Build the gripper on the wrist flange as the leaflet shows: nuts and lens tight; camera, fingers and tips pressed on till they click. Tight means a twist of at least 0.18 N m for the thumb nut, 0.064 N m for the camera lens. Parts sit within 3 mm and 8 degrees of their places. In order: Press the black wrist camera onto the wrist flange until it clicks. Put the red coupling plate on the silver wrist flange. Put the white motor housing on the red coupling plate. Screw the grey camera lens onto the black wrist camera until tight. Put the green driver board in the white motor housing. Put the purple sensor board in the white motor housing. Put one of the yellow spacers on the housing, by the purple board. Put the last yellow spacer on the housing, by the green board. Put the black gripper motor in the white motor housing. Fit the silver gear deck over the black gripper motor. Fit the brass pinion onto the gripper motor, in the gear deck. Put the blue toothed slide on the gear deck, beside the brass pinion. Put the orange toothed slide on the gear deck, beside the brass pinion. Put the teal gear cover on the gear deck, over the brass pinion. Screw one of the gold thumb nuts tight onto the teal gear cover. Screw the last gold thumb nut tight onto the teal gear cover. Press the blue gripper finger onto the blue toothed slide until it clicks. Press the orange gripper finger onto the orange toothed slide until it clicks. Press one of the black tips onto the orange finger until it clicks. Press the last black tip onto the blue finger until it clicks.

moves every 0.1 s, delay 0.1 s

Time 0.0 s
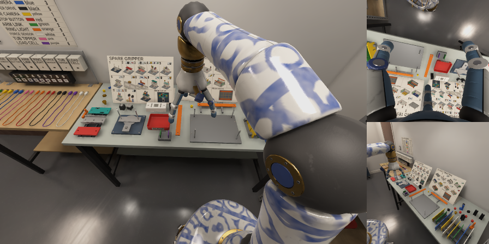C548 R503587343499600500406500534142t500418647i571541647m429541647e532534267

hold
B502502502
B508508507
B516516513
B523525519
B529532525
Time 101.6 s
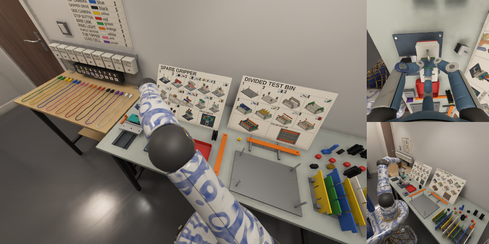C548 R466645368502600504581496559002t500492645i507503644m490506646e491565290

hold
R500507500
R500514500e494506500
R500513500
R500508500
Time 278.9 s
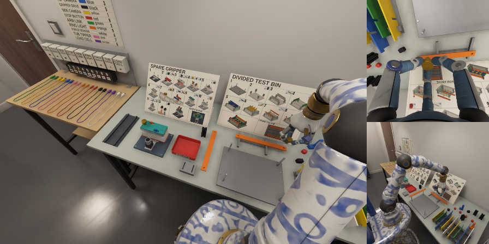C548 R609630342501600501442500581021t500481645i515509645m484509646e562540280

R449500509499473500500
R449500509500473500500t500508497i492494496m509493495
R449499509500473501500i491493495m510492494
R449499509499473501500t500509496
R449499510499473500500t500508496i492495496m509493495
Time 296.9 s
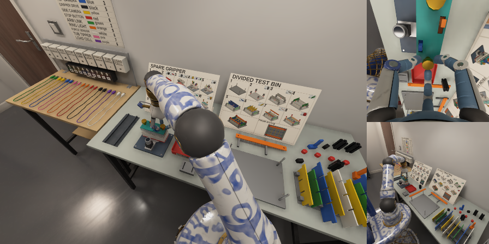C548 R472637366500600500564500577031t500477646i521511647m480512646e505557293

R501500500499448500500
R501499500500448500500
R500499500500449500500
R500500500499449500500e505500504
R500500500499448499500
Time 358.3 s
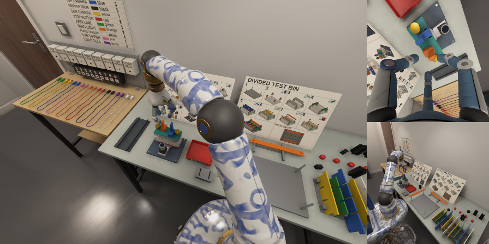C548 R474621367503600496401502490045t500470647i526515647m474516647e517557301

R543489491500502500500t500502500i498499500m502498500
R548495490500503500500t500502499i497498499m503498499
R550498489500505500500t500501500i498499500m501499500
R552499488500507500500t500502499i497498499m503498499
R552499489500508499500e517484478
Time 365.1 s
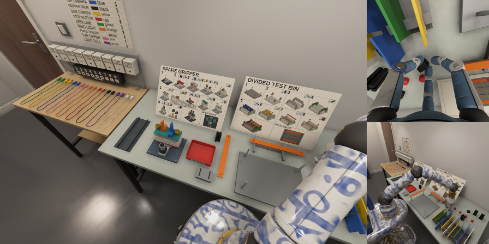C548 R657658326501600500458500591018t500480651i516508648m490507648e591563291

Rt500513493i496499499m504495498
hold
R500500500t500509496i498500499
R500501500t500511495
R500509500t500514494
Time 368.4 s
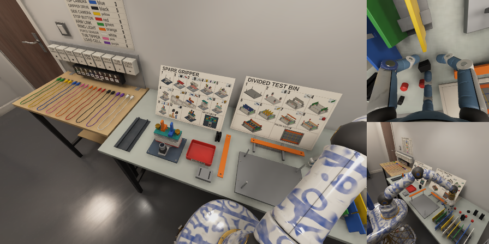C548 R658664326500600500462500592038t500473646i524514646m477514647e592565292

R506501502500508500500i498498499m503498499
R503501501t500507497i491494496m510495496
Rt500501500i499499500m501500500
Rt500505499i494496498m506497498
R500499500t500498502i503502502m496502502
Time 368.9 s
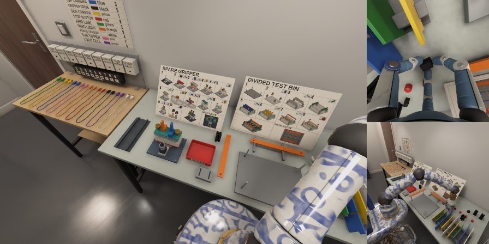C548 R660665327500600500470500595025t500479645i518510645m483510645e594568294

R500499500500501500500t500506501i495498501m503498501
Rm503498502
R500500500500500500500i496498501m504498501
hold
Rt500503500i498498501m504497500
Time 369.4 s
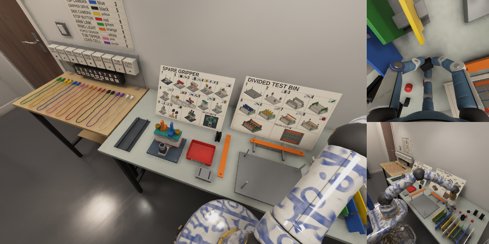C548 R660665327500600500471500596018t500483647i514509647m486509647e594568294

Rt500504499i497497500m505496499
Rt500505499m505495498
Rt500506498i496497498m505494497
Rt500506497i496497496m505493495
hold
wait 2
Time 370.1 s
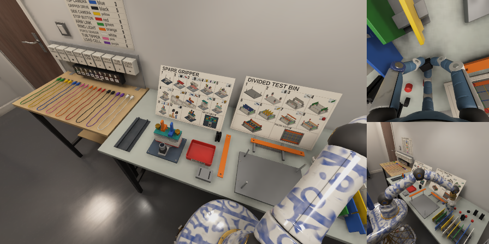C548 R660665327500600500471500596015t500484647i513507646m486508647e594568294

hold
R500494500
R500487500
R500479500
R499475500
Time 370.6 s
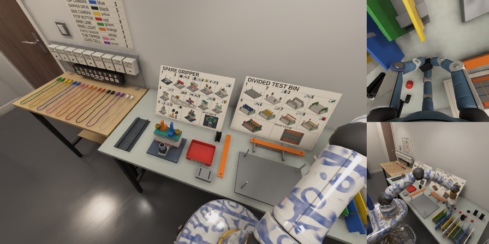C548 R660661327500600500471500596015t500484647i513507646m486508646e593567293

R500483500
R500494500
hold
hold
R486490502
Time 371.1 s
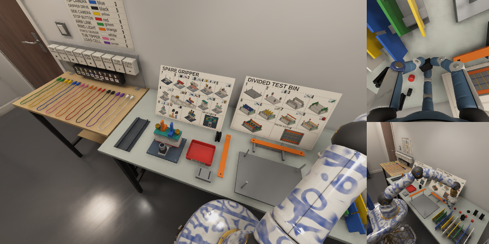C548 R660655327500600500471500596015t500484647i513507646m486508646e592564292

R472481505500499500500
R461474507500497500500
R458472508500495500500
R457470508500493500500
R456470508500492500500
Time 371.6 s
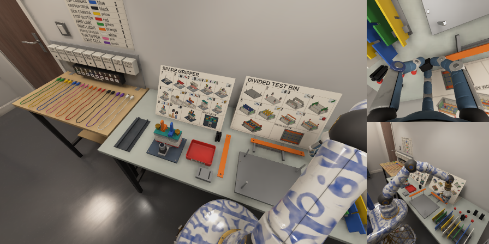C548 R642644331501600500465500594015t500484647i513507646m486508646e580553289

R456470508500490500500
R456470508500488500500
R456470508500487501500
R456471508499486501500
R454473508499486500500
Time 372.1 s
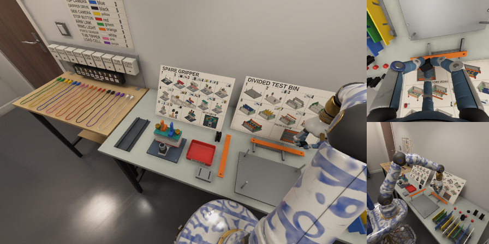C548 R618627335501600501446500584015t500484647i513507646m486508646e564541280

R452476509500486500500
R451481509500486500500
R450487510500486500500
R449493510500487500500
R448497510500487500500
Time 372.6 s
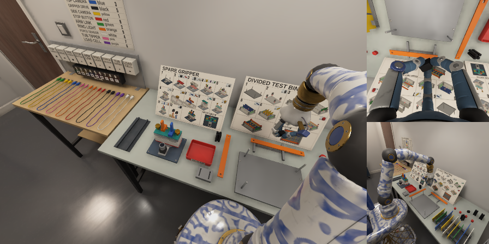C548 R592617340503600502426501568015t500484647i513507646m486508646e553535270

R447499510500486500500
R448500510500486500500
R448500510500487499500
R448500510500487499500
R447500510500486500500
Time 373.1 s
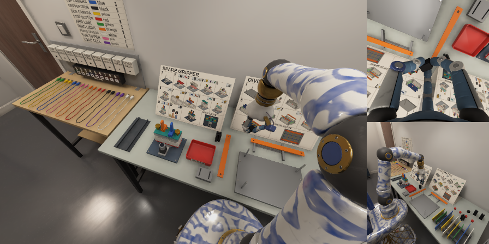C548 R563617346504600503412503547015t500484647i513507646m486508646e547533266

R448500510500486500500
R448500510500487500500
R448500510501487500500
R448500509501486499500
R447500509500486499500
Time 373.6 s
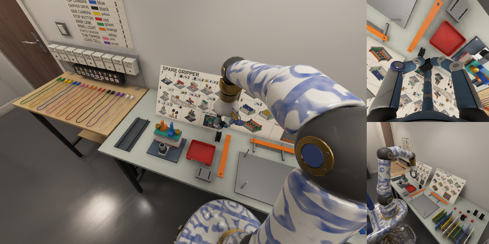C548 R535617351505600504403504523015t500484647i513507646m486508646e542534269

R447500510500486500500e484505516
R447500510500487500500
R447500509500487499500
R448500510500488499500
R448500510500490500500
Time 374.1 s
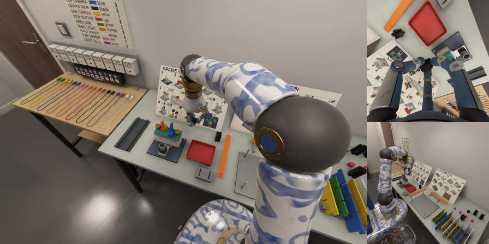C548 R506617356506600505400507498015t500484647i513507646m486508646e534538278

R448500510500492500500
R448501509501494500500
R449503509501495500500
R457507508
R467510507
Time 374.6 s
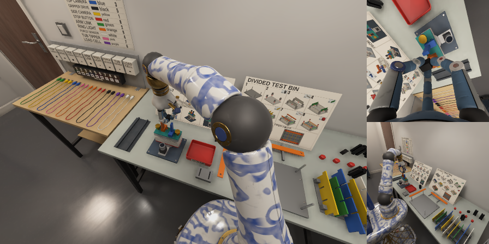C548 R478618361507600505401508485015t500484647i513507646m486508646e521547291

R482507503
hold
hold
hold
R500500500
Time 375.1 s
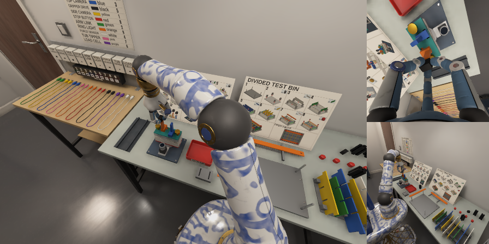C548 R471621363507600506401507485015t500484647i513507646m486508646e516552294

hold
hold
R502501499501499501500
R503503499502499501500
R502503499
R501503500
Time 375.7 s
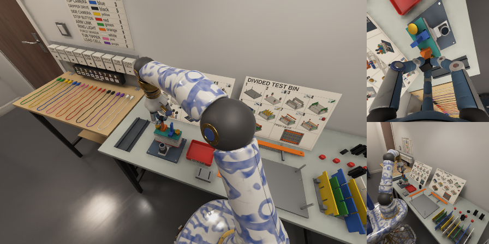C548 R472622362506600507402507484015t500484647i513507646m486508646e517550293

R500504500
R501505500
hold
R500501500
hold
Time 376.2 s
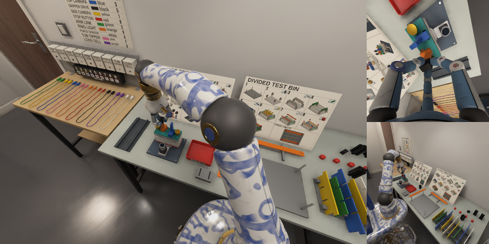C548 R472624362505600507401507484015t500484647i513507645m486508646e517550293

hold
hold
R501501500
R500503500
R500504500
R500504500
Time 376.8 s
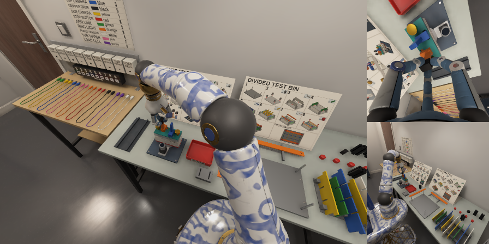C548 R472624362505600507401507484015t500484647i513507645m486508646e517550293

hold
R500502500t500501500i502503503m501500501
Rt500501499m502500501
Ri502504503m503499501
Ri501500500m504497499
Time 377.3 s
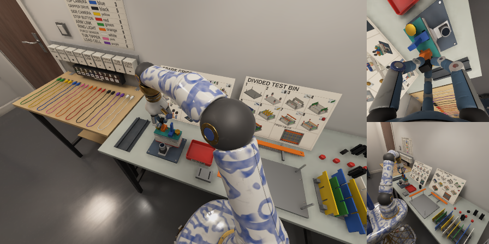C548 R472626362506600507401507484017t500484647i514508647m485509648e517550293

Rt500503499i499499499m505495498
Rt500502499m503496497
R501499500t500501500i500501501m501499500
R501498500t500499500i501501501m499501500
R500493500498500501500t500499500i502502501m498501501
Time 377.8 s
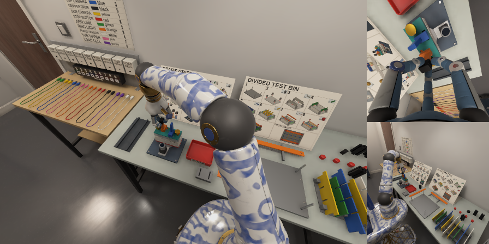C548 R472626362506600507401507484017t500484647i514509647m487509648e517550293

R500489500497500502500t500498500i503502500m498501500
R501486503495500504500t500497500i503502500m497501500
R502485505495500504500t500497500i504502500m496502500
R501491504496500503500t500499500i502501499m497501499
R500497501i501499499m499500499
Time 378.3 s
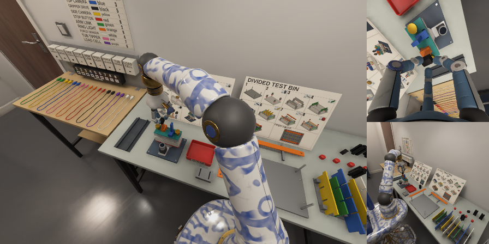C548 R472620363501600501401501484025t500480647i517511648m483511648e518552296

Ri500499499m500499499
hold
Rt500503499i497498499m504497499
Rt500506500i495497500m505496500
Rm505497500
Rt500505500i496497500m505497500
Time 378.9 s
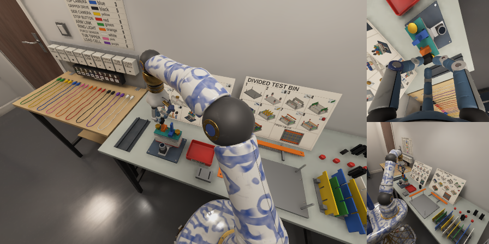C548 R472619364500600500401500484020t500483646i516510647m485509647e519552297

Rt500505500i495497500m506497500
Rt500505500i495497500m505497500
Rt500505500i495497500m506497499
Rt500505500i495497499m506497499
Rt500505500i495497500
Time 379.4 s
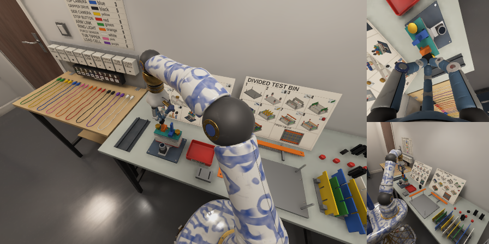C548 R472619364500600500401500484002t500492647i508505647m493504647e519552297

Rt500504498i495497497m505497497
Rt500512493i485491490m515490490
Rt500520487i475485480m525485480
Rt500525483i470483474m531482473
hold
R501501500i471483475
R501503500t500524484
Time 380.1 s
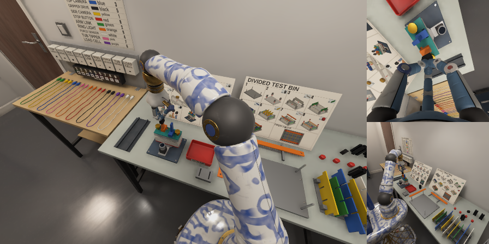C548 R472619364500600500401500484000t500495646i506503646m495504647e519552297

R500504500
R500505500
R500505500500500499500
R500505500
R500506500
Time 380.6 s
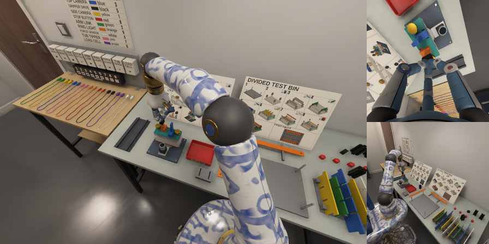C548 R472621364500600500401500484000t500495646i506503646m496504646e518553297

R501506500
R501507501500501500500
R500507500
hold
Rm529482474
